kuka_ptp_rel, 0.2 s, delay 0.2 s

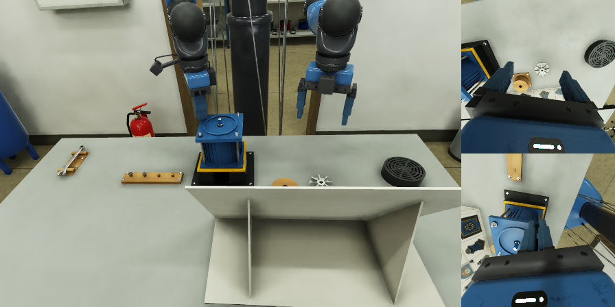R joints -14 0 105 0 -105 -95, 425 -132 164, 0 0 -100, -95 -31 0, 9. L joints -7 5 101 0 -105 -13, 460 171 169, 0 0 -100, 34 94 0, 94. Torso joints 840. Camera 1042 -4 525, -78 -7 -63, -5 100 -6

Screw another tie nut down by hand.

R: PTP_REL {A1 -0.12, A2 -0.29, A3 0.32, A4 0.04, A5 0.04, A6 10.92}
R: GRIP(6.6)
